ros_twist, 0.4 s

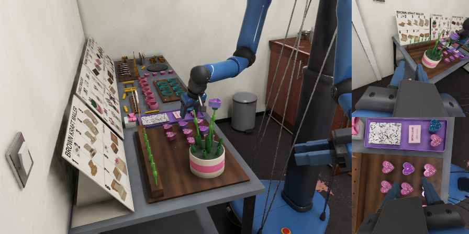R 499 -115 117, 4 -43 -90, -99 -12 1, 57. L 451 450 257, 70 -63 -34, -67 -74 0, 30. Base. Camera 899 829 660, -30 -83 -48, -93 37 -6

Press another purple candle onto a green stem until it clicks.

right_twist: {linear: {x: 0.024, y: -0.037, z: -0.053}, angular: {x: -0.24, y: 0.00, z: -0.52}}
right_gripper: {position: 0.057}
left_twist: {linear: {x: 0.000, y: 0.000, z: 0.000}, angular: {x: 0.00, y: 0.00, z: 0.00}}
left_gripper: {position: 0.030}
cmd_vel: {linear: {x: 0.000, y: 0.000}, angular: {z: 0.000}}
